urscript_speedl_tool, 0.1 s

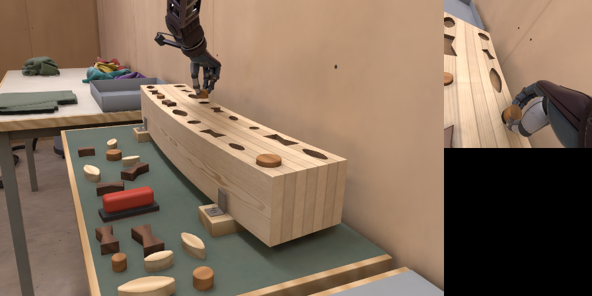R -50 184 1072, 0 100 0, 55 0 83, 24, tips 12 21 104, 20 57 105, 5 58 105, -9 35 50, -18 34 46. Base. Camera 1126, 0 31 95, 100 -1 0

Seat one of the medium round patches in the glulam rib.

speedl(in_tool([-0.006, 0.002, 0.019, 0.00, 0.00, 0.00]), a=5)
rq_move(228)
set_thumb([0.000, 0.000, 0.000])
set_index([0.000, 0.000, 0.000])
set_middle([0.000, 0.000, 0.000])
set_ring([0.000, 0.000, 0.000])
set_little([0.000, 0.000, 0.000])
set_base([0.000, 0.000, 0.00])
